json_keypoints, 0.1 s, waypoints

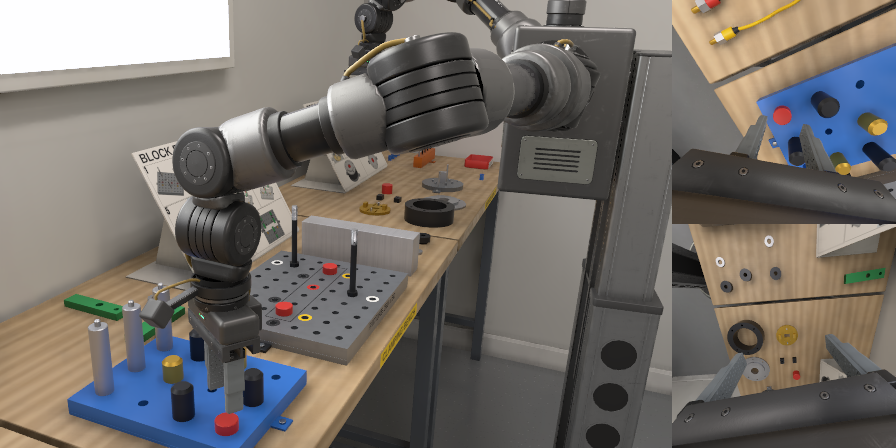R 470 -331 312, 0 0 -100, 100 3 0, 110. L 428 624 80, 0 0 -100, 74 -67 0, 47. Base. Camera 131 1215 514, 25 -92 -32, -96 -27 3
{"right": {"points": [469.4, -331.0, 431.8, 404.7, -332.8, 311.7, 534.6, -329.3, 311.9]}, "left": {"points": [428.5, 623.9, 199.5, 453.0, 601.7, 79.5, 403.7, 646.5, 79.6]}, "base": [0.0, 0.0, 0.000]}

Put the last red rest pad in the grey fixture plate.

{"right": {"points": [469.2, -331.4, 431.7, 404.6, -332.8, 311.5, 534.6, -328.9, 311.9]}, "left": {"points": [427.0, 624.2, 189.0, 452.0, 602.5, 69.0, 402.3, 646.8, 69.1]}}
